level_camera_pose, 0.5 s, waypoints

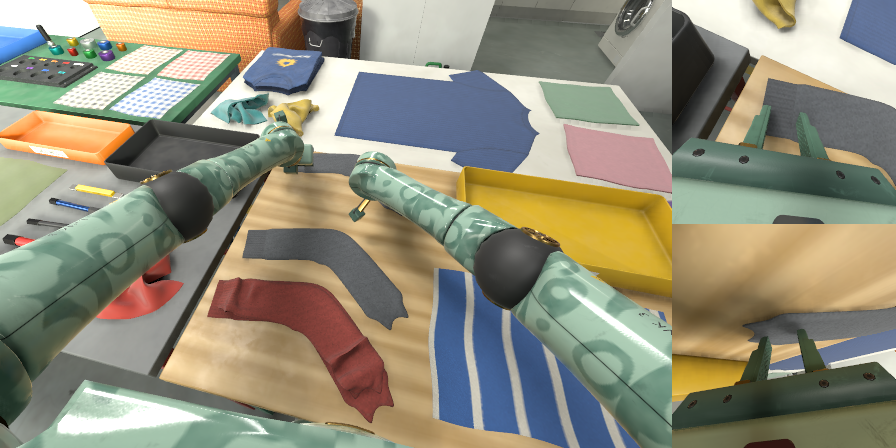R 152 532 504, 40 77 49, -77 0 63, 36. L -112 535 640, 1 77 64, 100 0 -2, 36. Base. Head 10 52. Camera 1406, 0 79 62, 100 0 0
R538633376540577549423500563036 L472634410501577564600500498036 B500500500 E500500

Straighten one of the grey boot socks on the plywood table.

R538635376540578549423500563036 L472635410501576564600500498036 B499500500
